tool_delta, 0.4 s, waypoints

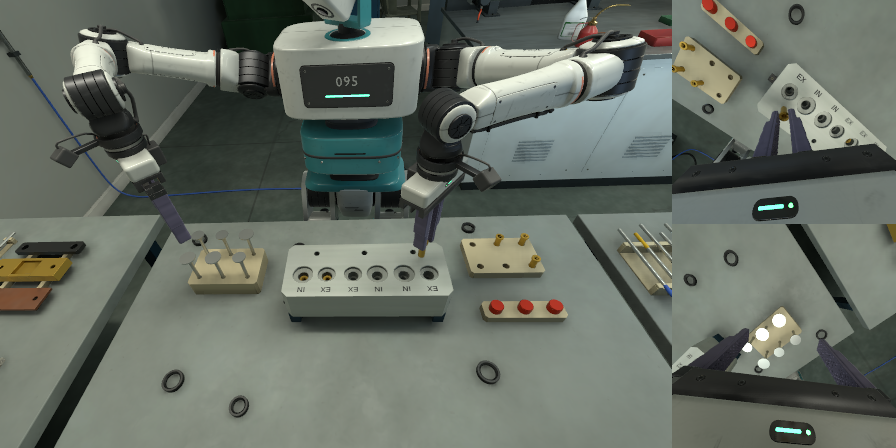R -374 438 477, 0 100 0, -64 0 77, 128. L 142 479 425, 1 100 1, -69 1 -72, 17. Base. Camera 664, -5 71 71, 100 7 0

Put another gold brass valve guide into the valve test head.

R500500500500500500500 L429603499499500500483 B500500500
